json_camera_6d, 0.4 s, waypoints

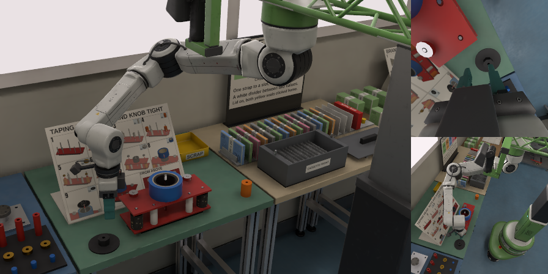R -274 208 1394, -4 89 45, 16 45 -88, 40. Base. Camera 931, 4 -89 -46
{"arm": {"position": [-0.274, 0.208, 1.394], "rotation": [0.987, -0.033, 0.159, 0.156, 0.452, -0.878], "gripper": 0.040}, "base": [0.000, 0.000, 0.000]}

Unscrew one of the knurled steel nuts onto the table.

{"arm": {"position": [-0.249, 0.152, 1.412], "rotation": [0.776, 0.309, -0.550, -0.630, 0.329, -0.703], "gripper": 0.040}, "base": [0.000, 0.000, 0.000]}
